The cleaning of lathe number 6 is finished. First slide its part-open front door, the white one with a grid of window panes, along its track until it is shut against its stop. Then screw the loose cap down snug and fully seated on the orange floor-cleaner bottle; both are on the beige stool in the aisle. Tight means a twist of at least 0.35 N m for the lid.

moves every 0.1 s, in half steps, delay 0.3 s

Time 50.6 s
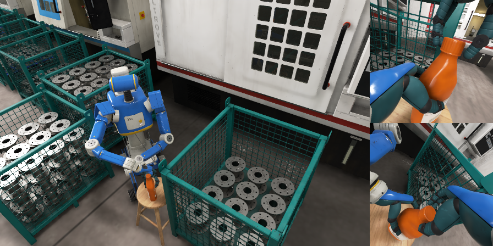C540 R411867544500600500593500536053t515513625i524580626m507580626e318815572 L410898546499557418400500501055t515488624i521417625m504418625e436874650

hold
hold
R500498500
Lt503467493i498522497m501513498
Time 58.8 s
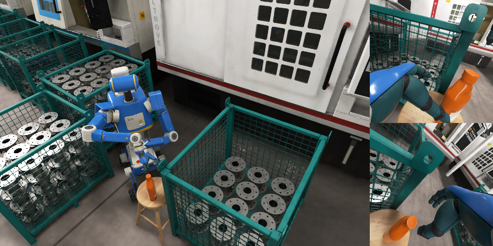C540 R410842543500600500534500406063t515508624i524586625m506585625e318784575 L411880571498557418400500502096t515510624i521397625m504396625e445880663

done
